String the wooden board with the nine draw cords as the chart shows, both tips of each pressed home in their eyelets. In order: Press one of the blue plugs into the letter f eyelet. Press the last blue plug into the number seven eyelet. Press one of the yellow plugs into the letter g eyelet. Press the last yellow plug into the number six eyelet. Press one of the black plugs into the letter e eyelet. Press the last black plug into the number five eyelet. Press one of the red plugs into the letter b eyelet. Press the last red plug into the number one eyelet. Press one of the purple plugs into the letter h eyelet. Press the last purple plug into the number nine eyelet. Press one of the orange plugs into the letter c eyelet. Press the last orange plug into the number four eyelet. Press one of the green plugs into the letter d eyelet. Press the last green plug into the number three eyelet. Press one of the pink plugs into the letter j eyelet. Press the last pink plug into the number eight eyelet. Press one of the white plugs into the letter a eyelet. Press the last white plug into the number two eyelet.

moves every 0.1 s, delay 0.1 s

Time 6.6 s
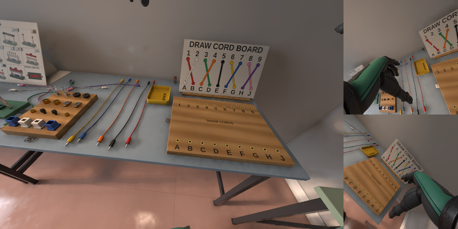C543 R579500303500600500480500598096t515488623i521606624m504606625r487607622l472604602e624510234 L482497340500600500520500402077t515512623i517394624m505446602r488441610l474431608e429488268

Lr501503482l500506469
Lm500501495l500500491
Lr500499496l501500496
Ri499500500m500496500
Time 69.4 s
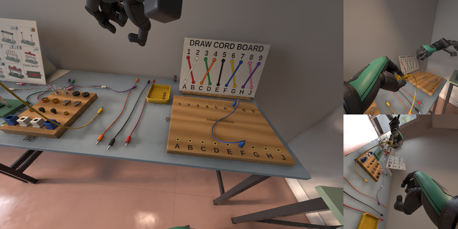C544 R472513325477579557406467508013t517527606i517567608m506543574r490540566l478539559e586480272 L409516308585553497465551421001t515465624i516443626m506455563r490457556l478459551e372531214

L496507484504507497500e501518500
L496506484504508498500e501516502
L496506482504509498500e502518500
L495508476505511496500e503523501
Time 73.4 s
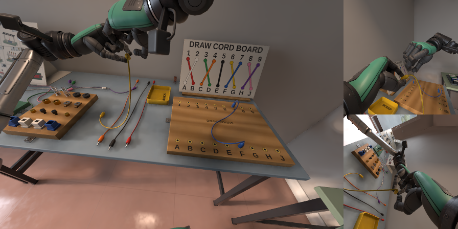C543 R470522338477579557406467508013t517527606i517567608m506543574r490540566l478539559e584489284 L465527344586547480451565443001t515465624i516443626m506455563r490457556l478459551e405557267

hold
hold
hold
hold
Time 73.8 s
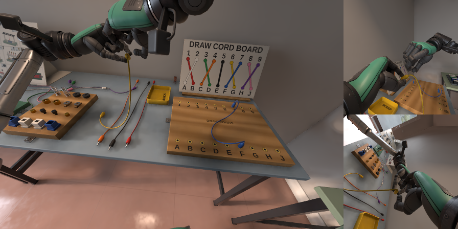C543 R470522338477579557406467508013t517527606i517567608m506543574r490540566l478539559e584489284 L465527344586547480451565443001t515465624i516443626m506455563r490457556l478459551e405557267

hold
hold
hold
hold
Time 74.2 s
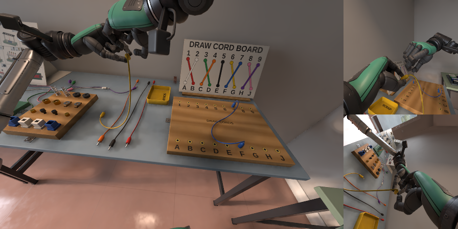C543 R470522338477579557406467508013t517527606i517567608m506543574r490540566l478539559e584489284 L465527344586547480451565443001t515465624i516443626m506455563r490457556l478459551e405557267

hold
hold
R498502502500501500500
R496505504501501501500
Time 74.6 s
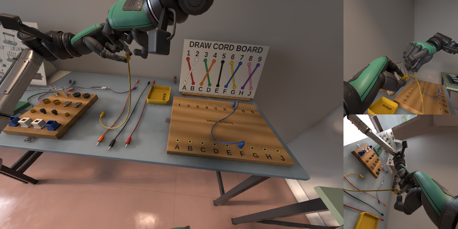C543 R470522338477579557406467508013t517527606i517567608m506543574r490540566l478539559e584489284 L465527344586547480451565443001t515465624i516443626m506455563r490457556l478459551e405557267

R494508506501502502500
R493509507501504504500e495508509
R494508507500505507500e499517513
R497507506500506509500e502519512
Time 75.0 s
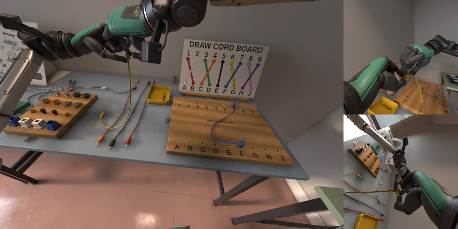C543 R467525340477578559408464511013t517527606i517567608m506543574r490540566l478539559e582490286 L465527344586547480451565443001t515465624i516443626m506455563r490457556l478459551e405557267

R499505505500506508500
R499503503499505507500
hold
hold
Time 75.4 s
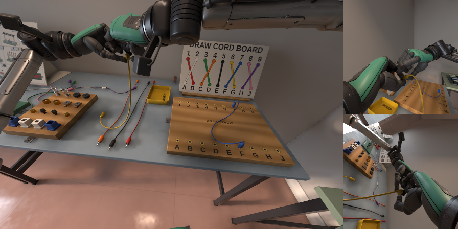C543 R466528343473576560414454520013t517527606i517567608m506543574r490540566l478539559e583497290 L465527344586547480451565443001t515465624i516443626m506455563r490457556l478459551e405557267

hold
Rt500502500i500497499
Rt501505500i501494499
Ri501495500
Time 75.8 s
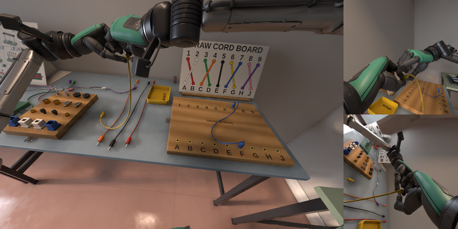C543 R466528343472575560414453520013t517527606i517567608m506543574r490540566l478539559e583497290 L465527344586547480451565443001t515465624i516443626m506455563r490457556l478459551e405557267

Rt500503500i501495500
Ri501495500
Rt499501500i500495500
Rt500497500i500495500
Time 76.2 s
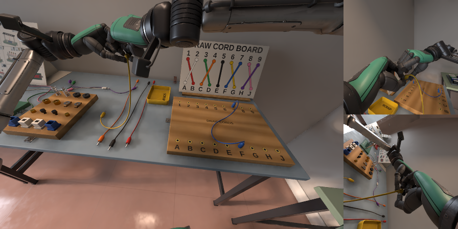C543 R466528343472575560414453520005t518532606i519560608m506543574r490540566l478539559e583497290 L465527344586547479451565443001t515465624i516443626m506455563r490457556l478459551e405557267

Ri500495500
Ri501494499
Rt500504499i500497498r500500499
Rt500508498i501495496m500500497r500500497l501500498
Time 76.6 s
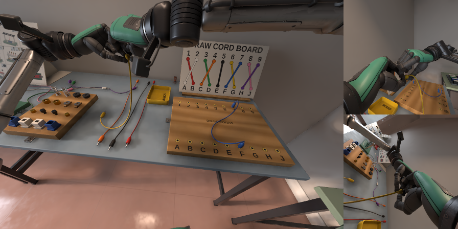C543 R466528343472575560414453520005t518529606i518556609m506543574r490540566l478539559e583497290 L465527344586547479451565443001t515465624i516443626m506455563r490457556l478459551e405557267

Rt500501500i500498499m500500501r500499500l501500500
Rt500501499i501494497m500501500r500500499
Rt501505497i502491495m500500497r500501498l500500498
Rt501508497i502489494m500500497r500500497
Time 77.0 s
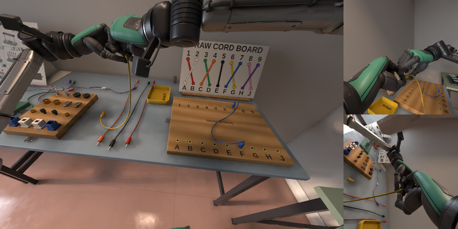C543 R466528343472575560414453520003t517532606i518556608m506543573r490540565l479539559e583497290 L465527344586547479451565443001t515465624i516443626m506455563r490457556l478459551e405557267

Rt501507497m500500497r500500497
Rm500500497r500500497l501501498
Rm500500497l501501498
Rm500500497r500500497l500501498
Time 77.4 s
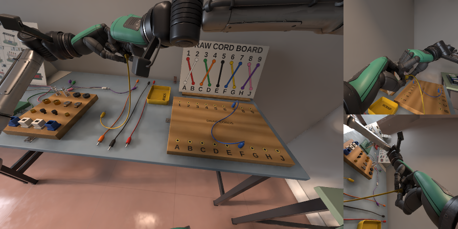C543 R466528343472575560414453520002t518533606i518556609m506544569r490540561l479540556e583497290 L465527344586547479451565443001t515465624i516443626m506455563r490457556l478459551e405557267

hold
Rt500505496m500500497r500501497l500500498
Lt502494498i501506498
Rm500501497l500501498 Lt500499500i500501500
Lt500501500i500499500
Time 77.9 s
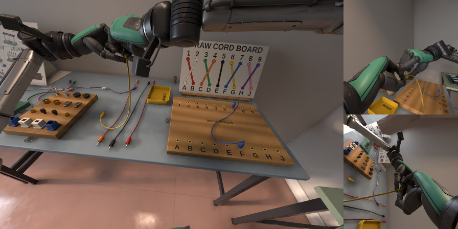C543 R466528342472575560414453520002t518533606i518556609m506544564r490541557l479541552e583497290 L465527344586547479451565443002t515466625i516443626m506455563r490457556l478459551e405557267

Rr499501499 Lt500501500i500498500
Lt501501500i500497500
Lt500502500i499497500
Lt501507499i499492499m500502503r500501502l500500502
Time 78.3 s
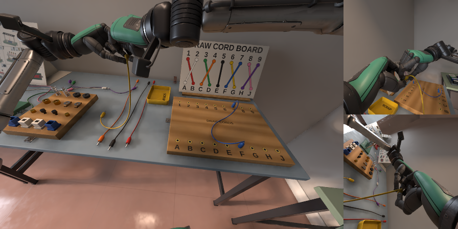C543 R466528343473575560414453520002t518533606i518556609m506545563r490542556l478542551e583497290 L465527344586547480451565443005t515468625i516440626m506455563r490457556l478459551e405557267

Li499494499m500502505r500502506l500501503
Lt500503500m500501505r500501505l501502506
Lt500499500i500499500
Lm500499506r500500502l500500503
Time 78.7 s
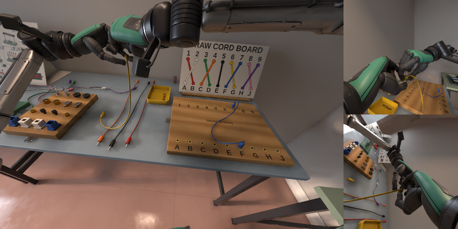C543 R466528343473575560414453520002t518533606i518556609m506545563r490542556l478542551e583497290 L465527344586547480451565443013t515474624i515434625m507457568r490459561l479460556e405557267

Lr500500502l500500502
L500500500m500500505r500500502l500500502
L500500501r500500502
L499503505
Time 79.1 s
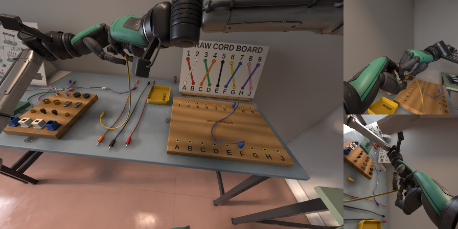C543 R466528343473575560414453520002t518533606i518556609m506545563r490542556l478542551e583497290 L465527344586547479451565443012t515472624i515434625m507457574r490459564l478461559e405557267

L498507511r500501501
L496509516r500501501
L492509519
L490506517r500500501
